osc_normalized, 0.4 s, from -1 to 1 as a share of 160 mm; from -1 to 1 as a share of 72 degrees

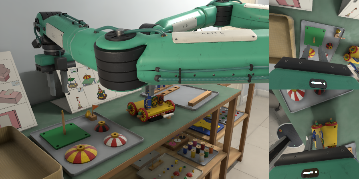R 590 97 126, 0 1 -100, 95 -31 0, 13. L 770 358 169, 0 0 -100, -19 -98 0, 30. Base. Camera 129 815 436, 56 -76 -33, -81 -59 0

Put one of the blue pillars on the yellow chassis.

[-0.003, -0.001, -0.009, -0.002, 0.002, 0.000, 1.00, 0.000, 0.000, 0.000, 0.000, 0.000, 0.000, 0.45, 0.000, 0.000, 0.000]
